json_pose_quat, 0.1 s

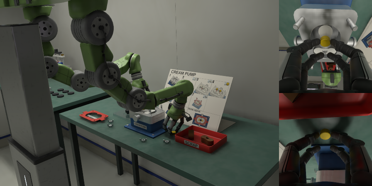R 527 -144 872, 0 34 -94, -100 -1 0, 24, tips 18 -21 147, 18 20 147, -18 19 146, -18 -21 147. L 496 12 980, -1 -30 -95, 100 0 -1, 20, tips 18 17 147, 18 -19 146, -18 -10 145, -18 12 145. Base. Camera -444 -1004 1465, 64 71 -29, 73 -68 -7
{"right": {"position": [0.527, -0.144, 0.872], "rotation": [0.123, -0.699, 0.694, 0.125], "gripper": 0.024, "thumb": [0.018, -0.021, 0.147], "index": [0.018, 0.020, 0.147], "middle": [-0.018, 0.019, 0.146], "ring": [-0.018, -0.021, 0.147]}, "left": {"position": [0.496, 0.012, 0.980], "rotation": [0.106, 0.699, 0.698, -0.110], "gripper": 0.020, "thumb": [0.018, 0.017, 0.147], "index": [0.018, -0.019, 0.146], "middle": [-0.018, -0.010, 0.145], "ring": [-0.018, 0.012, 0.145]}, "base": [0.000, 0.000, 0.000]}

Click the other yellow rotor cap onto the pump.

{"right": {"position": [0.526, -0.144, 0.868], "rotation": [0.122, -0.699, 0.694, 0.125], "gripper": 0.007, "thumb": [0.018, -0.016, 0.147], "index": [0.018, 0.016, 0.147], "middle": [-0.018, 0.016, 0.146], "ring": [-0.018, -0.016, 0.147]}, "left": {"position": [0.496, 0.013, 0.977], "gripper": 0.005, "thumb": [0.018, 0.015, 0.146], "index": [0.019, -0.017, 0.145], "ring": [-0.018, 0.013, 0.145]}}
